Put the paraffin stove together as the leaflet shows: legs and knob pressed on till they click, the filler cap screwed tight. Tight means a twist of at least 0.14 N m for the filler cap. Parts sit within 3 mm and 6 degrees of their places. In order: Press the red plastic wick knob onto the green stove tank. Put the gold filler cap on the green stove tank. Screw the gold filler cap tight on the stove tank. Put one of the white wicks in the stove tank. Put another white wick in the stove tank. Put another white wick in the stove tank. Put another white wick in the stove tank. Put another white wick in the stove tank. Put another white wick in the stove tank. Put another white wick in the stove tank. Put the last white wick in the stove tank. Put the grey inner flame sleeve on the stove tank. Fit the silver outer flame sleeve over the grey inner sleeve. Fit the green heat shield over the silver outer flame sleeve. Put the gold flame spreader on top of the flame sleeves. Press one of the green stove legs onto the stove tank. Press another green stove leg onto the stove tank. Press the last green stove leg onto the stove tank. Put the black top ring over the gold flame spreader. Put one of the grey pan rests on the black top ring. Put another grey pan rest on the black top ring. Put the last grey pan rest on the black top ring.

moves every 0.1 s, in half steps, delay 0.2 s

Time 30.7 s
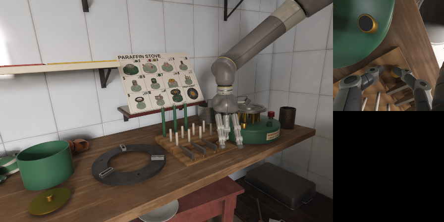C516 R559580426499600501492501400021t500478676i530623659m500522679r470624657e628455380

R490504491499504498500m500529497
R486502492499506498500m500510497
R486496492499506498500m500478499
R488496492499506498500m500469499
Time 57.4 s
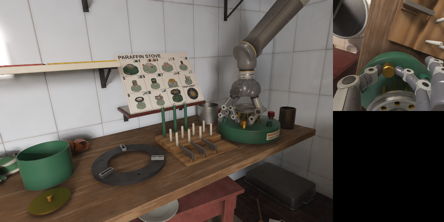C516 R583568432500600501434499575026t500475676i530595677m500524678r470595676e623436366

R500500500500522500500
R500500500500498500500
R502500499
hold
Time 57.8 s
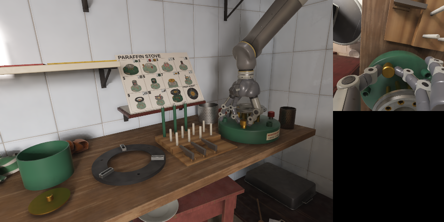C516 R582568432501600502443499582026t500474676i530595677m500523678r470600673e622436366

hold
hold
Rt500509497m500489496
Rt500503499m500496499r500499500
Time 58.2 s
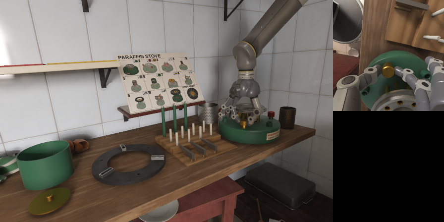C516 R582568432501600501440499580027t500474676i530595677m500524678r470596675e622436366

Rt500499500m500501500r500499500
Rt500498500m500502500r500500501
Rt500496500m500503500r500500501
Rt500496500m500503500r500499500
Rt500495500i500514493m500505500r500512493
Rt500497500i500520488m500503500r500515491
Ri500521486r500525484
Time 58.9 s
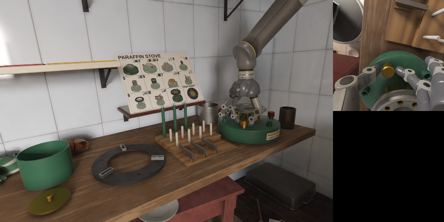C516 R582568432501600501440499580035t500469676i530597676m500528678r470599674e622436366

Ri500517488r500517489
Ri500512491r500511492
Ri500507494
Rr500501499
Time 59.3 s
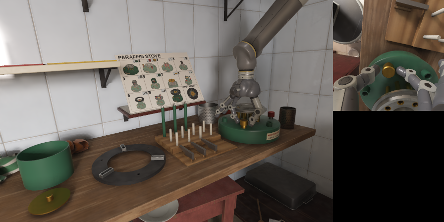C516 R583568432501600501440499580039t500468676i530622660m500530678r470623658e622436366

Ri500503497r500502498
hold
Ri500505496r500503497
Ri500505496
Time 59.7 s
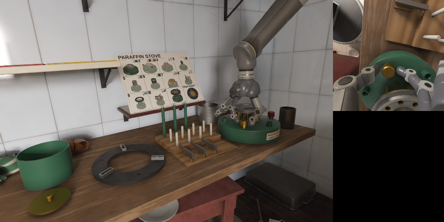C516 R583568432500600501440499580039t500468676i530621661m500530678r470622659e622436366

hold
Ri500501499
Ri500501499
Rt500501500
R500500500502496499500i500502498
R500500500504492499500t500499500m500502500
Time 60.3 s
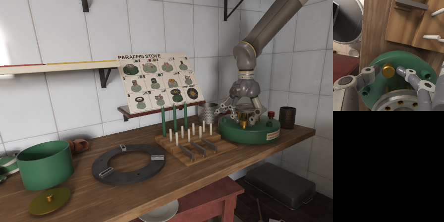C516 R583568432500600501440499580039t500468676i530623659m500530678r470622659e622436366

R499500498506484498500
R499500498509478495500
R500500500512472493500i500503497
R499500498512470493500t500499500
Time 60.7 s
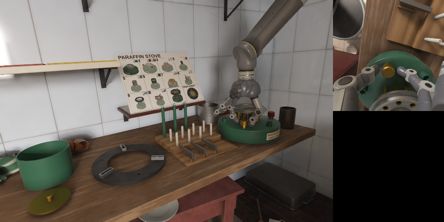C516 R583568432502600506431497573041t500467676i530623659m500531678r470622659e621435364

R501500497512468493500
R500500496513468495500
R500500496513468495500
R501498497513466495500
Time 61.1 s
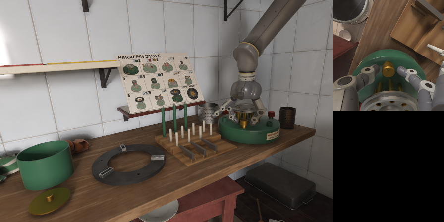C516 R583568431504599516416495553042t500466676i530623659m500531678r470622659e620432361

R501500497512466498500
R502500499513468500500
R502500499511466502500
R503500497511466502500
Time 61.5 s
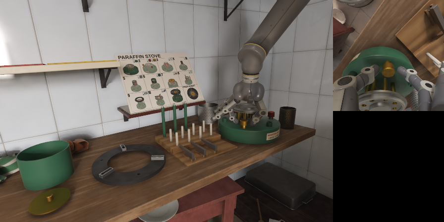C516 R583568431501597525406493532042t500466676i530622659m500531678r470622659e620430358

R504500499511468500500
R502500499511468500500
R502502499509468501500
R504502499507472502500
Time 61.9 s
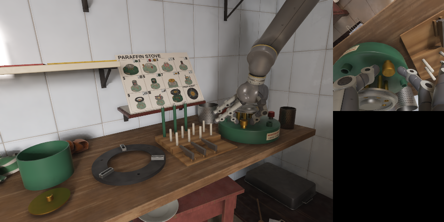C516 R583568431493594533401491507042t500466676i530622659m500531678r470622659e623427356

R504500500505482502500
R500500500504488500500
hold
hold
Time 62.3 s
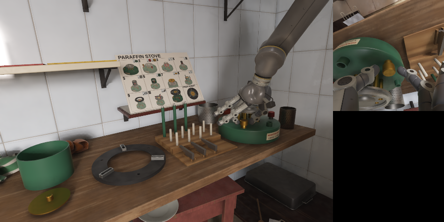C516 R583568431486592536401490487042t500466676i530622659m500531678r470622659e627427355

R500498500501500502500
hold
R500500500
Rt500504500i500502498m500496500r500502498
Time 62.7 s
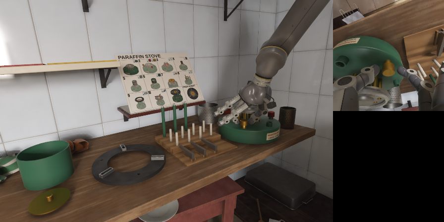C516 R583568431485592536402490486042t500466676i530622659m500531678r470622659e627427354

Rt500511500m500489500
Rt500504499m500494498
Rt500502500m500497500r500503497
Rt500502499m500497499
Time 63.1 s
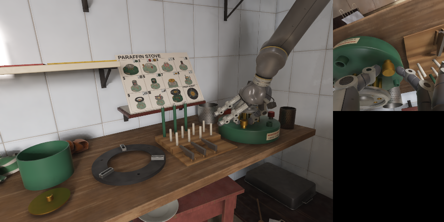C516 R583568431485592536402489486029t500472676i530622660m500525678r470621660e627427355

R500500500t500508498i500501499m500488497r500501499
Rt500513496i500497502m500480493r500497502
Rt500515495i500493505m500477491r500494505
Ri500492506m500478492r500493506
Ri500495504r500495504
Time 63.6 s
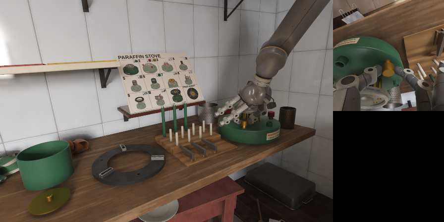C516 R583568431485592536402490486026t500474675i530615665m500523678r470616665e627427355

R500498500500502500500i500498501r500495503
R500500500500512500500r500496503
R497500499500524500500
R497500499500530500500t500513496i500496502r500495503
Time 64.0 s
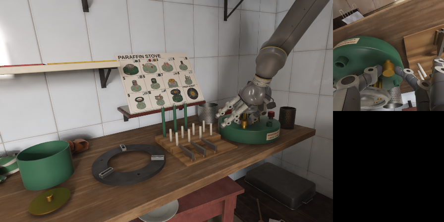C516 R583568431486592537401490490025t500474675i530608670m500523678r470609669e625427354

R498500501500532500500i500494504r500499501e457496493
R498498501500532500500i500493504
R497498499500532500500i500495503r500499500
R497498499499532498500i500498501r500499500
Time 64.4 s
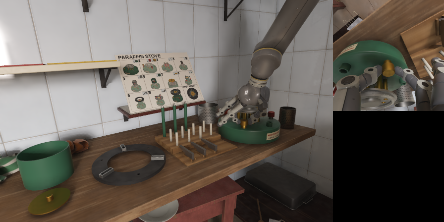C516 R583568431494592539401489510025t500474675i530605672m500523678r470607671e617426353

R497498499499532498500i500498501r500499501
R497500499500532500500r500496502
R497500499500532500500
R497500499500532500500i500499500r500498501
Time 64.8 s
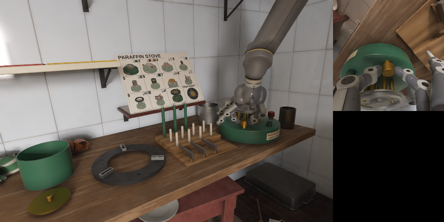C516 R583568431504592539407490534025t500474675i530601674m500523678r470607671e609426352

R498500501500532500500i500499500r500497501
R498500501500530500500i500498500r500497501
R497500499500530500500i500497501
R497500499500532500500i500496502r500496502
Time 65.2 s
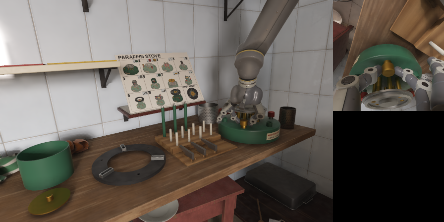C516 R582568431514592536420490558025t500474675i530598675m500523678r470600674e603427353

R497500499500530500500r500496502
R497500499500520500500
hold
hold
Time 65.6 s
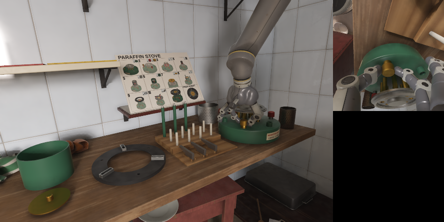C516 R582568431521592532433490573025t500474675i530595676m500523678r470596676e600429354

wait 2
Rt500507498m500488496
Rt500501500m500499500
R500498500t500499500m500501500
Rt500497500m500502500
R500500500t500496500m500503500
Rt500494500i500507496m500506500r500507497
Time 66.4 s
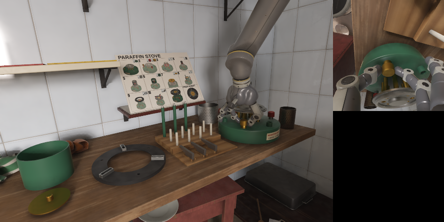C516 R582568431522592532434490574029t500472676i530595677m500525678r470595676e599429354

Ri500517491r500517491
Rt500497500i500520488r500518489
Ri500516490r500514491
Ri500513490r500510493
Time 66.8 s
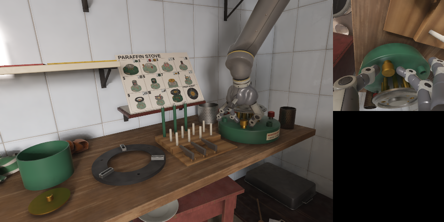C516 R582568431521592532434490574040t500467676i530609669m500530678r470609669e599429354

R500500500500492500500i500511492r500511491
R502500499500478500500r500506494
R504500499500468500500i500505496r500505496
R504500499500464500500r500505496
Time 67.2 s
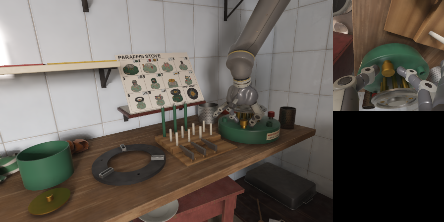C516 R582568431519592534428490569041t500467676i530622659m500531678r470619662e600428353

R502500499500464500500r500503497
R502498499500464500500r500504496
R504500499500464500500
R504500499501464502500
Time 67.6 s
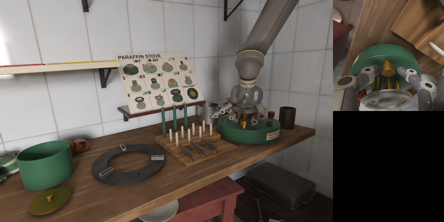C516 R582568431509592538412490546041t500467676i530625657m500531678r470622659e605426352

R504500499501464502500
R503498501500464500500
R503500501500464500500
R504500500500466500500
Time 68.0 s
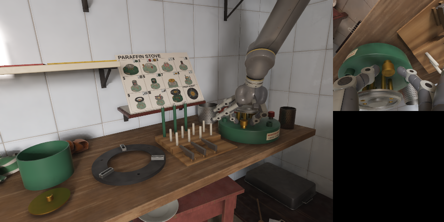C516 R583568431498592539402490520041t500467676i530625657m500531678r470624657e612425352

R504500499498466501500
R503500501498464501500
R503500503501470502500
hold
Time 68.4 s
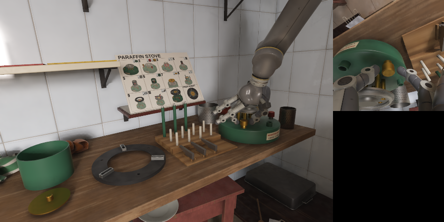C516 R583568431488592537401491492041t500467676i530625657m500531678r470624657e623426354

hold
hold
hold
Rt500507500m500495500
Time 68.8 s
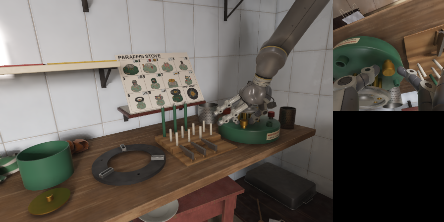C516 R583568431485592536401490486041t500467676i530625657m500531678r470624657e627427354

Rt500510500
Rt500506500m500495500
Rt500505500m500495500
Rt500499500m500495500
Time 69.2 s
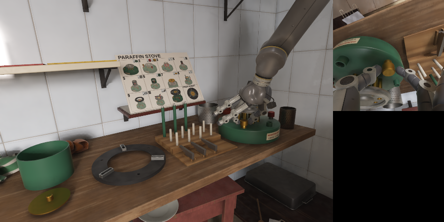C516 R583568431485592536401490486030t500473676i530625657m500527678r470624657e627427354

Rt500502499m500496499
Rt500508498i500497503m500489496r500496504
Rt500514495i500493506m500481492r500493506
R500500500500506500500t500516495i500491508m500479492r500493506
R499500498500518500500i500492507m500479492r500492506
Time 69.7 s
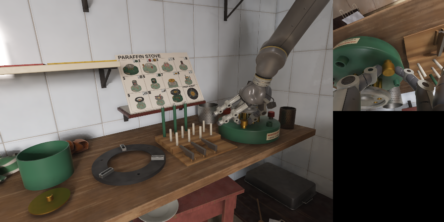C516 R583568431485592536401490486026t500474676i530622659m500524678r470622660e627427354

R497500499500528500500i500492506m500479492r500492506
R497500499500532500500i500492506r500492506
R497498499500532500500i500494504r500492505
R497498499500532500500i500494504r500492505e462498495
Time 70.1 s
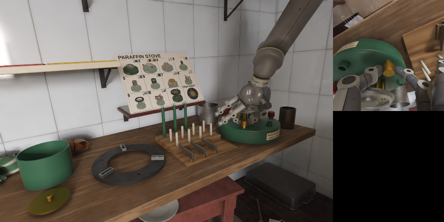C516 R583568431492592538401489505025t500475675i530612667m500524678r470612667e617426353

R497498499500532500500i500497502r500492505
R497498499500532500500i500497502r500492505
R497498499500532500500
R497498499500532500500
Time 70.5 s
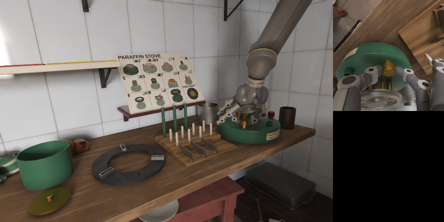C516 R583568431501592539405489528025t500475675i530607671m500524678r470603673e610425352

R498500501500532500500
R498500501500532500500
R497500499500532500500
R496500500500532500500
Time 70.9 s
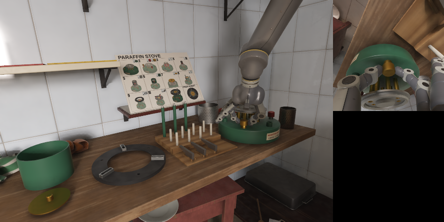C516 R583568431511592537414489551025t500475675i530606672m500524678r470599675e604426352

R496500500500532500500
R496500501500532500500
R498500501500524500500
R497500499500512500500
